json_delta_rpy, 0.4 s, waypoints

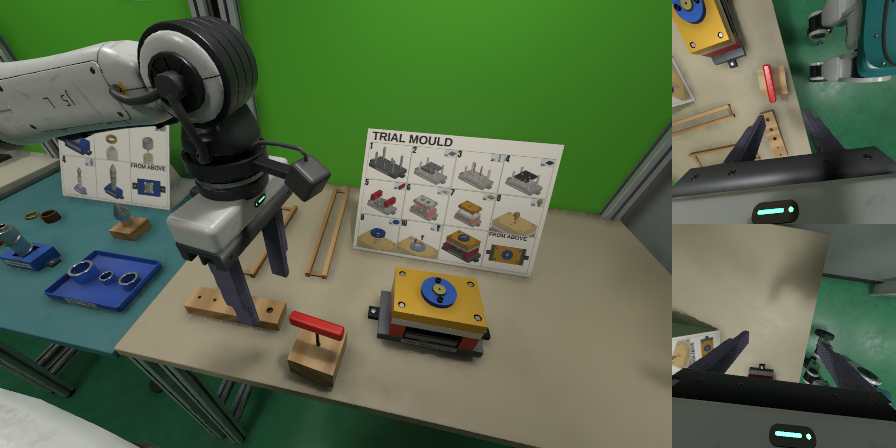R 480 -341 224, 0 0 -100, -99 -16 0, 128. L 319 203 209, 1 0 -100, -100 -4 -1, 70. Base. Camera 149 32 509, 71 29 -64, 38 -93 0

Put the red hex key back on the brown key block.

{"right": {"position": {"x": 0.1, "y": -0.2, "z": -0.2}}, "left": {"position": {"x": -1.7, "y": 2.2, "z": -7.5}, "rotation": {"roll": 0.2, "pitch": 0.2, "yaw": 0.0}}, "base": {"forward": 0.1, "left": 0.0, "turn_left": 0.0}}
